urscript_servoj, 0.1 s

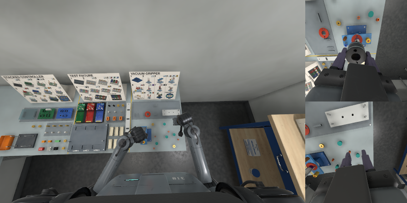R joints -22 2 -5 113 -16 -90 22, 297 -199 157, 0 0 -100, 0 -100 0, 35. L joints -24 8 -27 121 -36 -97 -40, 215 75 199, 0 0 -100, -97 24 0, 57. Torso joints 727. Base. Camera 212 -2 981, 31 -1 -95, -3 -100 0
servoj([-0.3821, 0.0389, -0.0947, 1.9650, -0.2807, -1.5786, 0.3796]) # right
rq_move(161) # right
servoj([-0.4129, 0.1380, -0.4779, 2.1050, -0.6198, -1.7009, -0.7044]) # left
rq_move(100) # left
set_torso([0.727])
set_base([0.000, 0.000, 0.0000])

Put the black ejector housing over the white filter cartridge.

servoj([-0.3822, 0.0399, -0.0949, 1.9654, -0.2805, -1.5782, 0.3799]) # right
servoj([-0.4028, 0.1776, -0.5084, 2.0823, -0.6220, -1.6609, -0.6641]) # left
rq_move(130) # left
set_base([0.000, 0.000, -0.0002])
